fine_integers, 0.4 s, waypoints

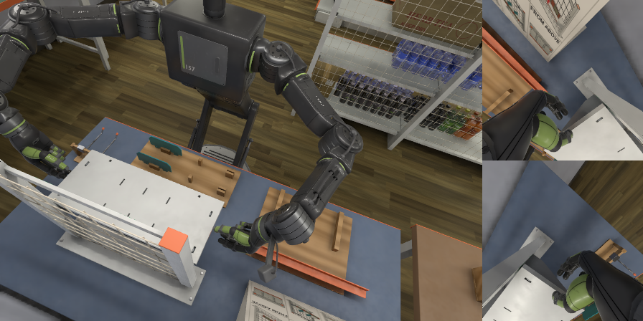R 547 -207 991, 1 92 -39, 4 -39 -92, 30, tips 15 24 124, 23 69 126, 6 69 126, -10 40 66, -22 40 59. L 540 262 992, 1 -91 -41, -5 -41 91, 27, tips 15 -26 124, 23 -68 125, 6 -68 125, -10 -41 66, -21 -39 60. Base. Camera 734 313 1632, -55 -11 -83, -36 93 11
54693,-20682,99059,-19679,-386,-360,3014,1501,2411,12427,2332,6918,12587,586,6933,12561,-973,3983,6606,-2174,3951,5931,53968,26227,99239,19974,-392,398,2710,1522,-2591,12410,2332,-6822,12500,579,-6780,12502,-970,-4055,6592,-2108,-3883,5988,0,0,0

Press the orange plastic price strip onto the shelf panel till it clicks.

54686,-20656,99073,-19682,-389,-361,3036,1519,2420,12429,2313,6936,12585,582,7024,12564,-976,3975,6606,-2130,3948,5870,53330,29703,99430,20906,-2564,344,2364,1521,-3004,12355,2333,-6720,12499,579,-6557,12451,-973,-4061,6591,-2079,-3918,5964,-2,2,1
